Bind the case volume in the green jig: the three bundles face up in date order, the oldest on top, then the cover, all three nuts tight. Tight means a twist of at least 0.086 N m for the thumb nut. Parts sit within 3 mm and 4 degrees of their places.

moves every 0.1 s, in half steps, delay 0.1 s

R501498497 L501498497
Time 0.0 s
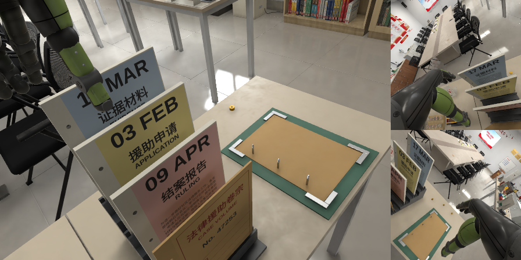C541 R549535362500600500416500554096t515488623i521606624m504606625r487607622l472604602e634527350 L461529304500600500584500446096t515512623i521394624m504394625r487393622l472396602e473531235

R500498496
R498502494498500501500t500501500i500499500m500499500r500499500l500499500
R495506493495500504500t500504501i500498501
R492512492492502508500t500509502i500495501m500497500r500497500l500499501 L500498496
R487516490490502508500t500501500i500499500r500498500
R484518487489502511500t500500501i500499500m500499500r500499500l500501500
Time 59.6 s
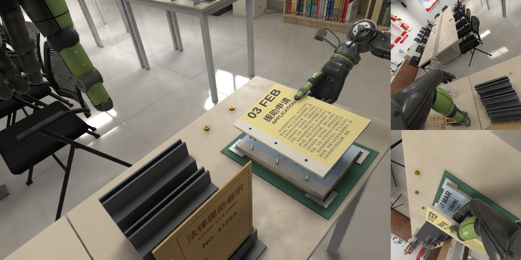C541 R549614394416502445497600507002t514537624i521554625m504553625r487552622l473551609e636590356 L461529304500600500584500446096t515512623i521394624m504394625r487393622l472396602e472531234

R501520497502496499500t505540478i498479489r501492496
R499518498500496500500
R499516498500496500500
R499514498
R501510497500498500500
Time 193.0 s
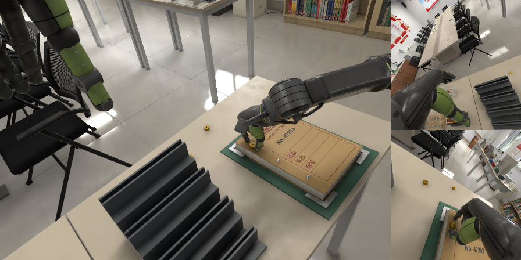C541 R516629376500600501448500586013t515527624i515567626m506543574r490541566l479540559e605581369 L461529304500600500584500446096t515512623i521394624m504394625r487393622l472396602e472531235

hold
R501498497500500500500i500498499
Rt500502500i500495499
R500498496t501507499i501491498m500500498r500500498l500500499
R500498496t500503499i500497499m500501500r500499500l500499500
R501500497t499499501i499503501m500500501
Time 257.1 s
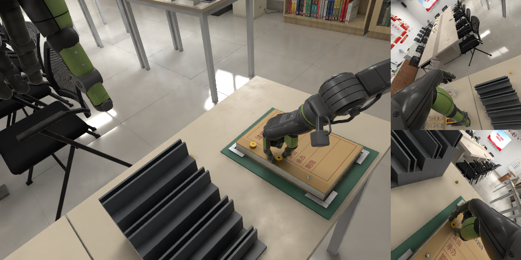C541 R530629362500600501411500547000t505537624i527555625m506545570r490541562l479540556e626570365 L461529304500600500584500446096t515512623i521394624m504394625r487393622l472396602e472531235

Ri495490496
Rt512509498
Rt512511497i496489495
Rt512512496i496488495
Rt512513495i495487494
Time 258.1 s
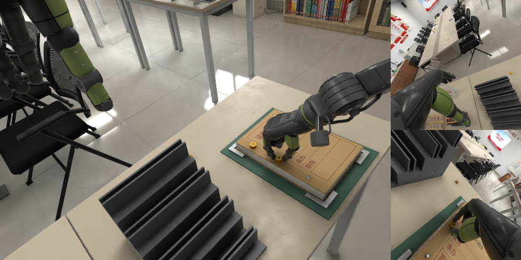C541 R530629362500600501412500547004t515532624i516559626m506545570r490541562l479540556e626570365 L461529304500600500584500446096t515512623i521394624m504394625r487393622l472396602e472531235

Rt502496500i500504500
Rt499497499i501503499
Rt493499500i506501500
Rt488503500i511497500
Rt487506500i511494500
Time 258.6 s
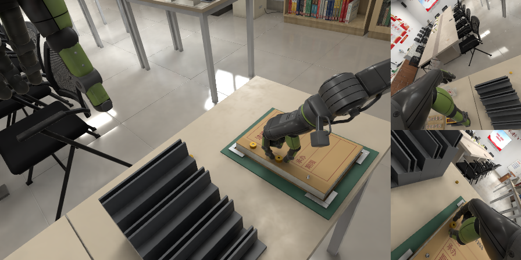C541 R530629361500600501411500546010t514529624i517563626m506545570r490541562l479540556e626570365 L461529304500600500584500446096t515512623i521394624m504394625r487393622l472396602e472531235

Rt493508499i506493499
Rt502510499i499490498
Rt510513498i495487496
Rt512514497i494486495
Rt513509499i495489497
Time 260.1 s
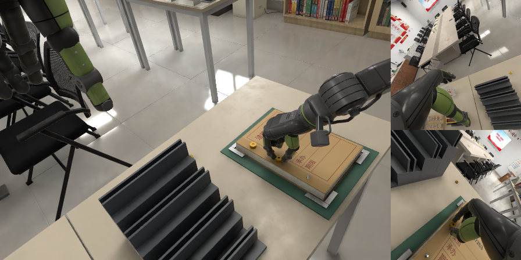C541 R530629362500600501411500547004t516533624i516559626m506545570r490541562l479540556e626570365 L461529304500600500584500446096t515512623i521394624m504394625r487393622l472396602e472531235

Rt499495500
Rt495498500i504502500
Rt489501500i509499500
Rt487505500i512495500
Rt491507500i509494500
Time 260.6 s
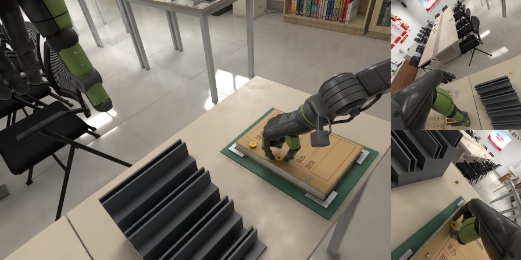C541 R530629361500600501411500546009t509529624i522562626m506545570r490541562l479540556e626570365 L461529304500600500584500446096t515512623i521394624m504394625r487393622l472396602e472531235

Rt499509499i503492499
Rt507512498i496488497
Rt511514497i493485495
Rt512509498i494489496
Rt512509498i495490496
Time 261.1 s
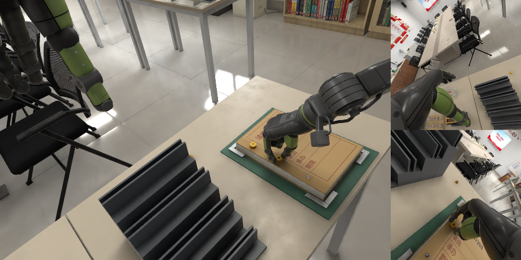C541 R530629362500600501411500547000t505537624i526555626m506545570r490541562l479540556e626570365 L461529304500600500584500446096t515512623i521394624m504394625r487393622l472396602e472531235

hold
Rt512511497i496489495
Rt512513495i496488494
Ri496487494
Rt510515494i497486494
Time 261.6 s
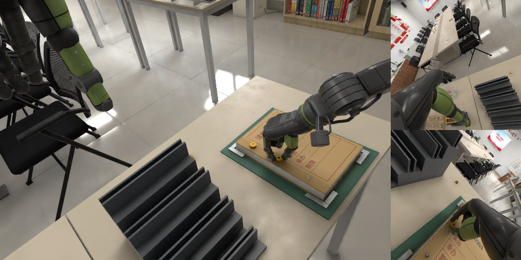C541 R530629362500600501411500547002t510534624i521558626m506545570r490541562l479540556e626570365 L461529304500600500584500446096t515512623i521394624m504394625r487393622l472396602e472531235

Rt509516494
Rt508517494
Rt503500500i499501500
Rt502497500i499504500
Rt501496500i499505500
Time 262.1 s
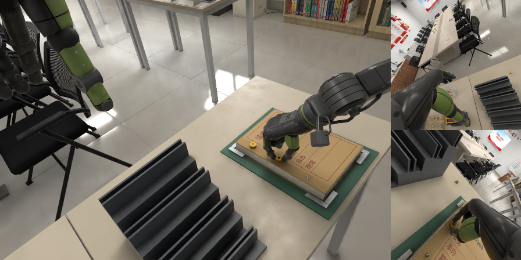C541 R530629362500600501411500547006t516532624i516560626m506545570r490541562l479540556e626570365 L461529304500600500584500446096t515512623i521394624m504394625r487393622l472396602e472531235

Rt497497500i502503500
R499498498t491500500i507500500
Rt487504500i511496500
Rt488506500i511494500
R501498497t495508499i505493499
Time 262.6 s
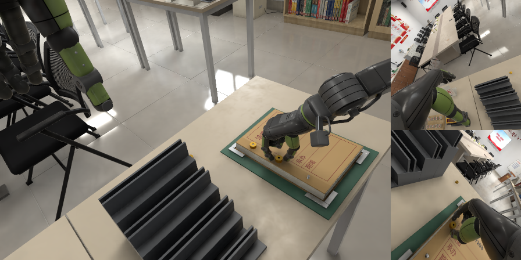C541 R530629362500600501411500547007t506531625i524561626m506545570r490541562l479540556e626570365 L461529304500600500584500446096t515512623i521394624m504394625r487393622l472396602e472531235

Rt504511499i498489498
Rt511514497i494486495
Rt513509498i494489496
Rt513509498
hold
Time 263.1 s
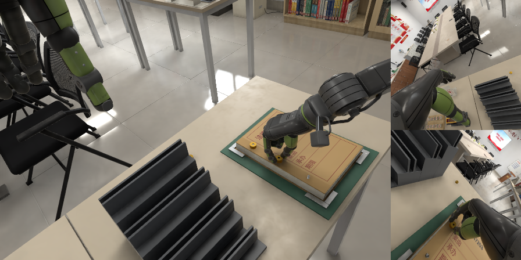C541 R530629362500600501411500547000t506537624i525555625m506545570r490541562l479540556e626570365 L461529304500600500584500446096t515512623i521394624m504394625r487393622l472396602e472531235

Rt512511497i496489495
Rt512512496i495488495
Rt512513495
Rt512514495
Rt511516494i498486494
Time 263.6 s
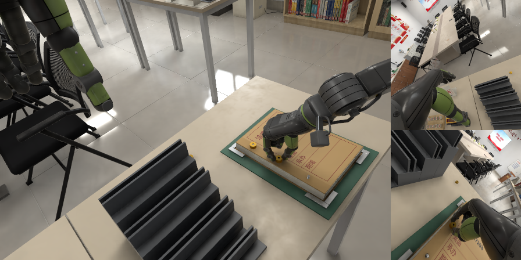C541 R530629362500600501411500546003t510533624i519558626m506545570r490541562l479540556e626570365 L461529304500600500584500446096t515512623i521394624m504394625r487393622l472396602e472531235

Ri499485494
Rt505500500i498501500
Rt503498500i500503500
Rt502496500i500505500
Rt500497499
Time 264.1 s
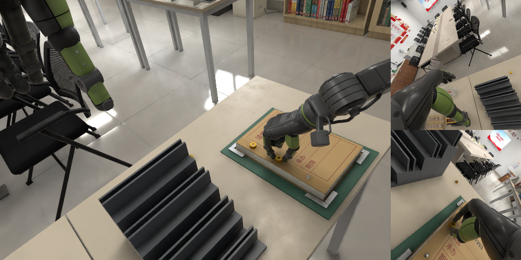C541 R530629362500600501412500547007t515531625i515561626m506545570r490541562l479540556e626570365 L461529304500600500584500446096t515512623i521394624m504394625r487393622l472396602e472531235

Rt494499500i505501500
Rt489502500i510498500
Rt487505500i512494500
Rt492507499i508493499
Rt500510499i500491498
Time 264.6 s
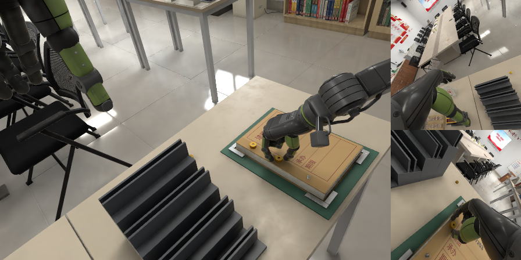C541 R530629362500600501411500546006t504532624i527560626m506545570r490541562l479540556e626570365 L461529304500600500584500446096t515512623i521394624m504394625r487393622l472396602e472531235

Rt508513498i494487496
Rt511514497i493485495
Rt513509499i495489497
Rt513509498i496490496
Rt512510497i496489495
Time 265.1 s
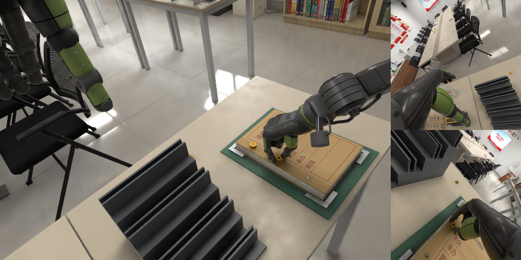C541 R530629362500600501411500547000t506536624i524556626m506545570r490541562l479540556e626570365 L461529304500600500584500446096t515512623i521394624m504394625r487393622l472396602e472531235

Rt511512496
Rt510513495i496487494
Rt510514495
Rt510515494i497486494
hold
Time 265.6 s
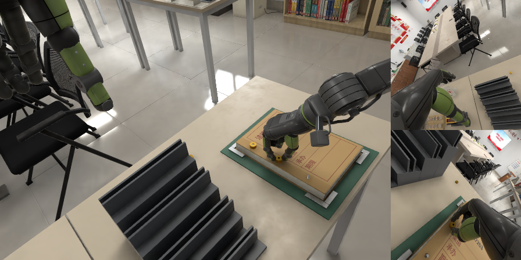C541 R530629362500600501412500547003t512533624i520558626m506545570r490541562l479540556e626570365 L461529304500600500584500446096t515512623i521394624m504394625r487393622l472396602e472531235

Rt507517494
Rt502499500i498502500
Rt502496500i498505500
Rt501496500i498505500
Rt496497500i502503500
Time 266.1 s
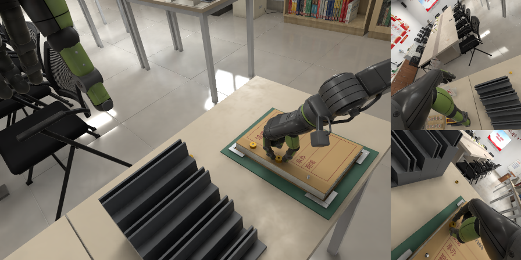C541 R530629362500600501411500546008t516530624i516562626m506545570r490541562l479540556e626570365 L461529304500600500584500446096t515512623i521394624m504394625r487393622l472396602e472531235

Rt490500500i508499500
Rt487504500i512496500
Rt489506500i510494500
Rt497509499i503492499
Rt506512498i497488497
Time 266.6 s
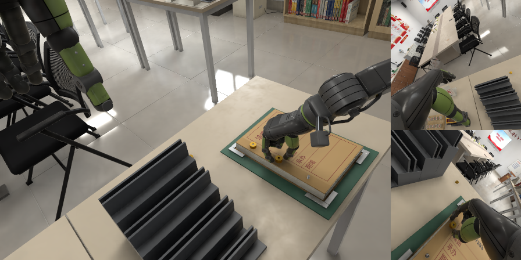C541 R530629362500600501411500546004t502533624i528559626m506545570r490541562l479540556e626570365 L461529304500600500584500446096t515512623i521394624m504394625r487393622l472396602e472531235

Rt511515497i493485495
Rt513509499i495489497
Ri495490496
Rt512509498
Rt512511497i495489495
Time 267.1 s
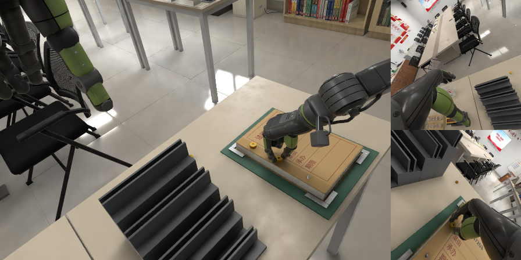C541 R530629362500600501411500547000t507536625i525555626m506545570r490541562l479540556e626570365 L461529304500600500584500446096t515512623i521394624m504394625r487393622l472396602e472531235

Rt512512495
Rt512513495i496487494
Rt511515494i497486494
hold
Ri499485494
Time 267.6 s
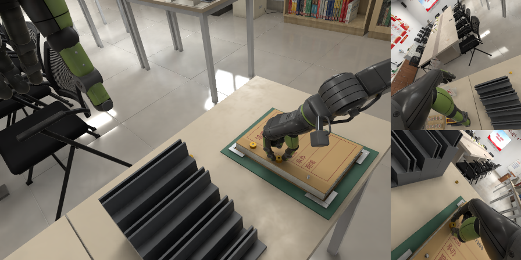C541 R530629362500600501411500547003t512533624i519558626m506545570r490541562l479540556e626570365 L461529304500600500584500446096t515512623i521394624m504394625r487393622l472396602e472531235

Rt503500500i497501500
Rt503497500i498504500
Rt502496500i498505500
Rt499497499i501503499
Rt493499500i506501500
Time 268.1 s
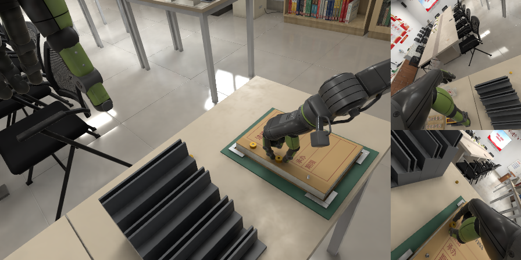C541 R530629362500600501411500546009t516529624i515563626m506545570r490541562l479540556e626570365 L461529304500600500584500446096t515512623i521394624m504394625r487393622l472396602e472531235

Rt488503500i511497500
Rt488506500i512495500
Rt493508499i506493499
Rt502510499i499490498
Rt509513498i494486496
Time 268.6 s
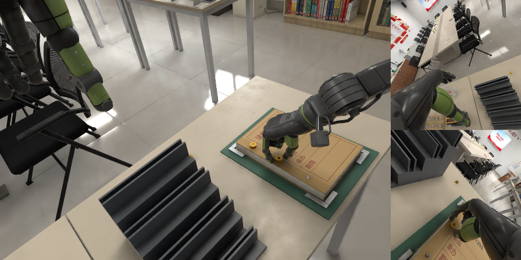C541 R530629362500600501411500547001t503535624i528557625m506545570r490541562l479540556e626570365 L461529304500600500584500446096t515512623i521394624m504394625r487393622l472396602e472531235

Rt512514497i494486495
Rt512509499i495490497
Rt512509498i495490496
Rt512510497
Rt512511496
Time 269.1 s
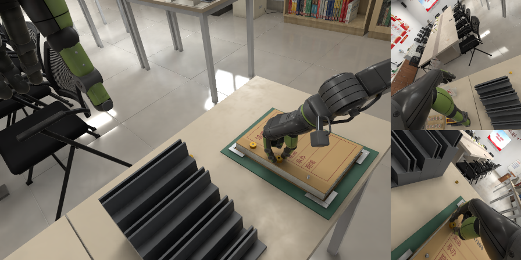C541 R530629362500600501411500547000t507536624i524556626m506545570r490541562l479540556e626570365 L461529304500600500584500446096t515512623i521394624m504394625r487393622l472396602e472531235

Rt512513495i496487494
Rt512514495
hold
Rt510516494i498485494
Rt509517494
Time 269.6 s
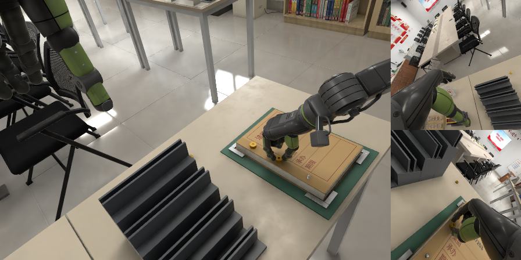C541 R530629362500600501411500547003t512533624i519558626m506545570r490541562l479540556e626570365 L461529304500600500584500446096t515512623i521394624m504394625r487393622l472396602e472531235

Rt505499500i498502500
Rt503496500i500505500
Rt501496500
Rt495498500i504502500
Rt489501500i509499500
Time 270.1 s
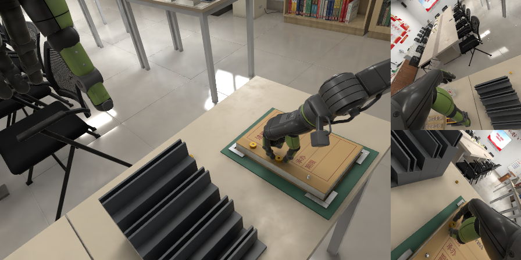C541 R530629362500600501411500547009t516529624i516563626m506545570r490541562l479540556e626570365 L461529304500600500584500446096t515512623i521394624m504394625r487393622l472396602e472531235

Rt487505500i512495500
Rt491507499i509494499
Rt499509499i502492499
Rt507512498i495488497
Rt511514498i493485496
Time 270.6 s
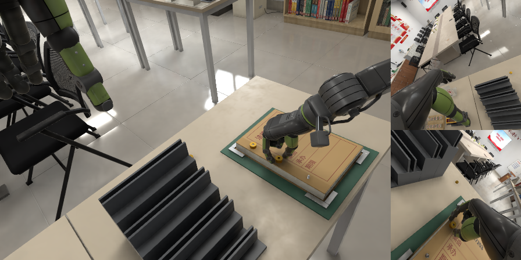C541 R530629362500600501411500547000t504536624i527556625m506545570r490541562l479540556e626570365 L461529304500600500584500446096t515512623i521394624m504394625r487393622l472396602e472531235

Rt513509499i495489497
hold
Rt512510497i496489495
Rt511512496i495488494
Rt511513495
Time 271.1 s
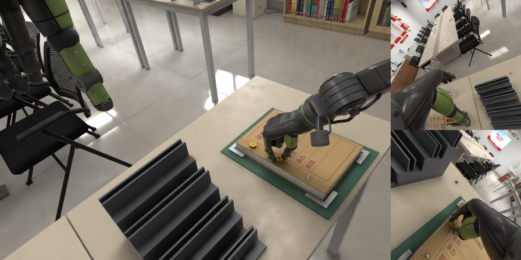C541 R530629362500600501411500547001t509535625i524556626m506545570r490541562l479540556e626570365 L461529304500600500584500446096t515512623i521394624m504394625r487393622l472396602e472531235

Ri496487494
Rt510515494i497486494
Rt509516494
hold
Rt502499500i498501500
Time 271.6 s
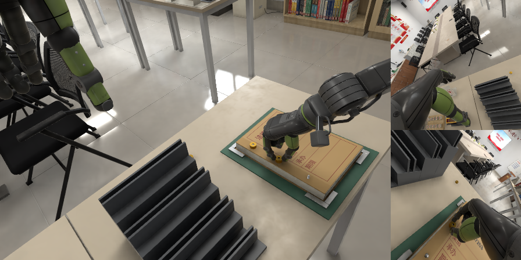C541 R530629362500600501411500547004t515533624i517559626m506545570r490541562l479540556e626570365 L461529304500600500584500446096t515512623i521394624m504394625r487393622l472396602e472531235

Rt502496500i498504500
Rt501496500i498505500
Rt498497500i502503500
Rt491500500i507500500
Rt487504500i511496500
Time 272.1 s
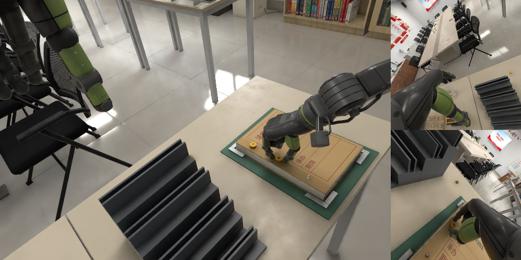C541 R530629361500600501411500546010t515529624i517563626m506545570r490541562l479540556e626570365 L461529304500600500584500446096t515512623i521394624m504394625r487393622l472396602e472531235

Rt488506500i511494500
Rt495508499i505493499
Rt504511498i498490497
Rt511514497i494486495
Rt513509499i494489497
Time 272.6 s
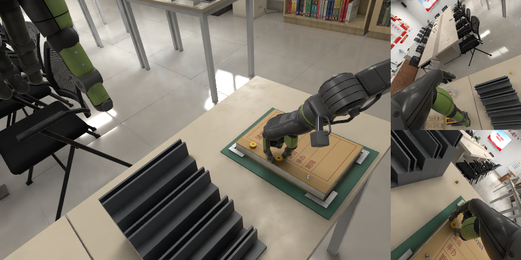C541 R530629362500600501411500547000t504537624i527555625m506545570r490541562l479540556e626570365 L461529304500600500584500446096t515512623i521394624m504394625r487393622l472396602e472531235

Ri495490497
Rt512509498i495490496
Rt512511497i496489495
R501500497t512512496i496488495
Rt512513495i496487494
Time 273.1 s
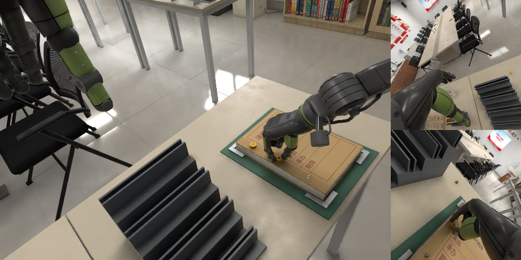C541 R530629362500600501411500547001t508535625i523557626m506545570r490541562l479540556e626570365 L461529304500600500584500446096t515512623i521394624m504394625r487393622l472396602e472531235

Rt511514494
Rt510516494i497486494
hold
Rt504500500i498501500
Rt502498500i499503500
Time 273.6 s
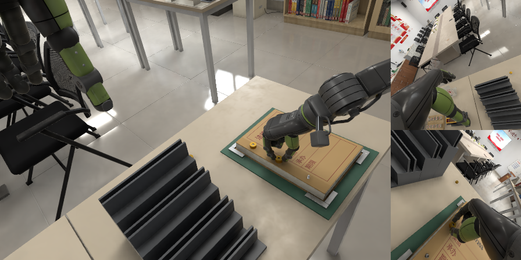C541 R530629362500600501411500547004t515532624i516559626m506545570r490541562l479540556e626570365 L461529304500600500584500446096t515512623i521394624m504394625r487393622l472396602e472531235

Rt502496500i500505500
Rt499497499
Rt494499500i505502500
Rt489502500i510498500
Rt487506500i512494500
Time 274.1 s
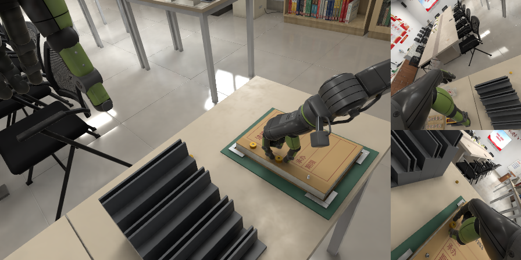C541 R530629362500600501411500547010t514529624i517564626m506545570r490541562l479540556e626570365 L461529304500600500584500446096t515512623i521394624m504394625r487393622l472396602e472531235

Rt492507500i508493500
Rt500510499i500491498
Rt509513498i495487496
Rt511514497i493485495
Rt513509498i495489496
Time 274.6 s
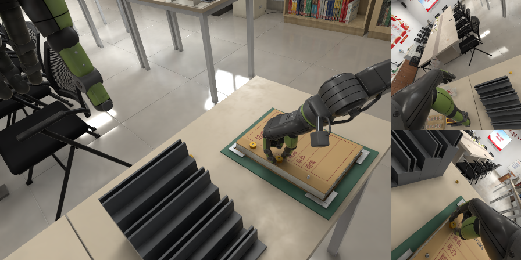C541 R530629362500600501411500547000t504537624i527555625m506545570r490541562l479540556e626570365 L461529304500600500584500446096t515512623i521394624m504394625r487393622l472396602e472531235

hold
Ri496489495
Rt512511497i495488495
Rt512512495i495488494
Rt512513495
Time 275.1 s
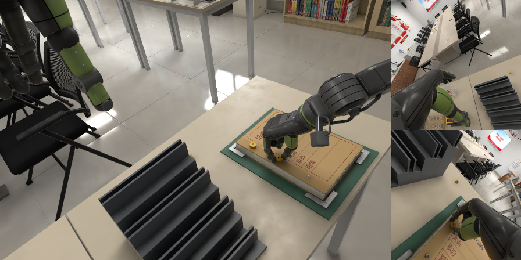C541 R530629362500600501411500546001t508535625i522557626m506545570r490541562l479540556e626570365 L461529304500600500584500446096t515512623i521394624m504394625r487393622l472396602e472531235

Rt512515494i497486494
hold
hold
Rt503499500i499502500
Rt502496500i500505500
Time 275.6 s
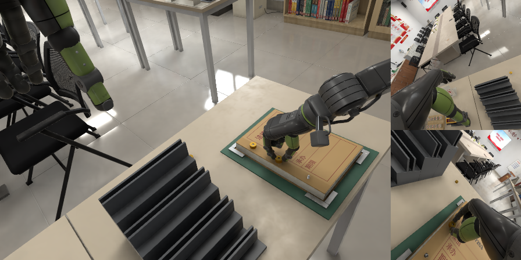C541 R530629362500600501412500547004t515533624i516559626m506545570r490541562l479540556e626570365 L461529305500600500584500446096t515512623i521394624m504394625r487393622l472396602e472531235

Rt501496500
Rt497497500i503502500
Rt490501500i508499500
Rt487504500i511496500
Rt489506500i510494500
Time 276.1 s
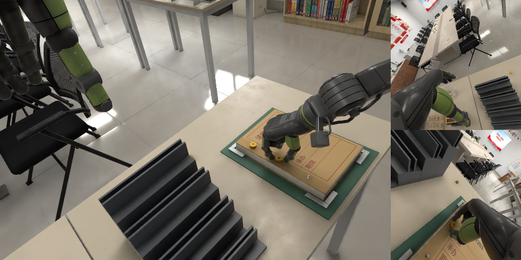C541 R530629362500600501411500546009t510529624i521563626m506545570r490541562l479540556e626570365 L461529304500600500584500446096t515512623i521394624m504394625r487393622l472396602e472531235

Rt497508499i504492499
Rt506512498i497489497
Rt511515497i493485495
Rt513509499i494489497
hold
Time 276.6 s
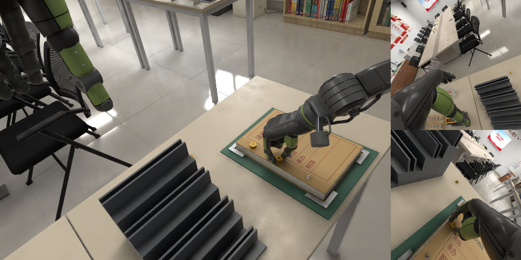C541 R530629362500600501411500547000t505537624i526555625m506545570r490541562l479540556e626570365 L461529304500600500584500446096t515512623i521394624m504394625r487393622l472396602e472531235

Rt512510498i495489496
Rt511511496i496488494
Rt511513495i496487494
Ri496487494
Rt509515494i496486494
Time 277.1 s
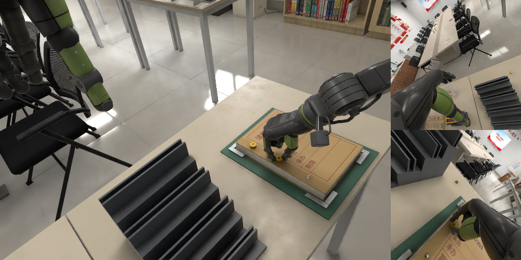C541 R530629362500600501412500547002t510534625i522557626m506545570r490541562l479540556e626570365 L461529304500600500584500446096t515512623i521394624m504394625r487393622l472396602e472531235

Rt509516494
hold
Rt502500500i499501500
Rt501497500i499503500
Rt500496500i499505500
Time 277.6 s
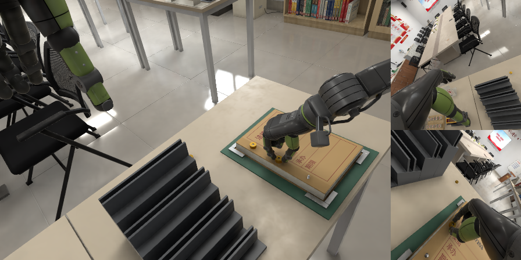C541 R530629362500600501411500547005t516532625i516560626m506545570r490541562l479540556e626570365 L461529304500600500584500446096t515512623i521394624m504394625r487393622l472396602e472531235

Rt498497499i501503499
Rt492499500i506501500
Rt488503500i511497500
Rt488506500i512495500
Rt494507499i507493499
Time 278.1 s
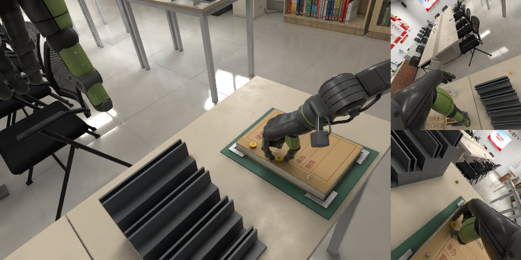C541 R530629362500600501411500546008t507530624i524562626m506545570r490541562l479540556e626570365 L461529304500600500584500446096t515512623i521394624m504394625r487393622l472396602e472531235

Rt502510499i499490498
Rt509513498i493486496
Rt511514497i493486495
Rt512509499i495490497
Rt512509498i496490496
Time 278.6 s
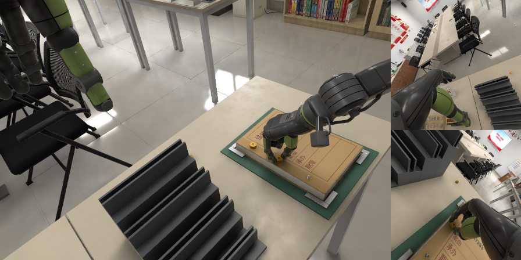C541 R530629362500600501411500547000t505537624i525555625m506545570r490541562l479540556e626570365 L461529304500600500584500446096t515512623i521394624m504394625r487393622l472396602e472531235

Rt513510497
Ri496488495
Rt512513495i496487494
hold
Rt511515494i497486494
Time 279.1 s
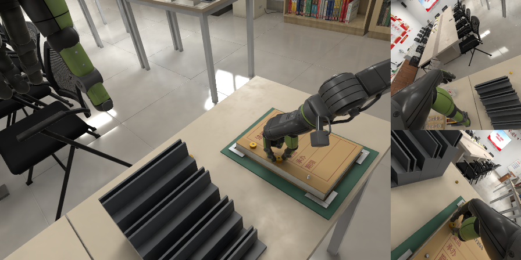C541 R530629362500600501411500547002t510534624i521558626m506545570r490541562l479540556e626570365 L461529304500600500584500446096t515512623i521394624m504394625r487393622l472396602e472531235

Rt509516494
Rt508517494
Rt502499500i498502500
Rt502496500i499505500
Rt500496500
